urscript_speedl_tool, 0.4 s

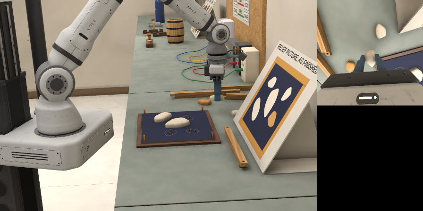R 187 477 1621, 0 100 0, -19 0 -98, 31. Camera 533, -1 30 96, 100 5 0

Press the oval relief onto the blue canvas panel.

speedl(in_tool([-0.058, 0.068, -0.013, 0.00, 0.00, 0.66]), a=5)
rq_move(188)
